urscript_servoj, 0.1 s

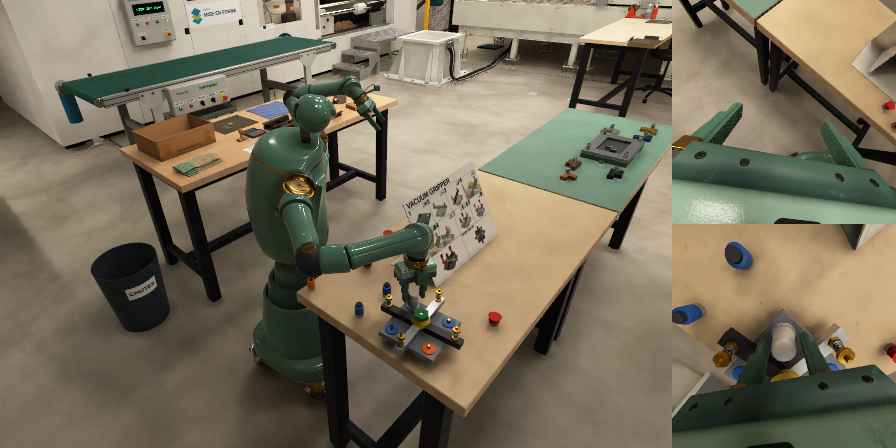R joints 80 78 -62 96 -136 122 -137, 462 -489 88, 0 0 -100, 93 37 0, 44. L joints 71 123 -36 129 -85 74 -13, 369 435 277, 61 -10 -79, -17 -99 0, 110. Torso joints 257. Base. Camera 346 -1427 953, -9 83 -55, 100 8 -5
servoj([1.4023, 1.3577, -1.0750, 1.6699, -2.3668, 2.1224, -2.3900]) # right
rq_move(153) # right
servoj([1.2458, 2.1438, -0.6263, 2.2501, -1.4840, 1.2968, -0.2334]) # left
rq_move(0) # left
set_torso([0.257])
set_base([0.000, 0.000, 0.0000])

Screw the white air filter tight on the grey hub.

servoj([1.3982, 1.3621, -1.0718, 1.6753, -2.3619, 2.1140, -2.3841]) # right
rq_move(155) # right
set_base([0.000, 0.000, -0.0001])
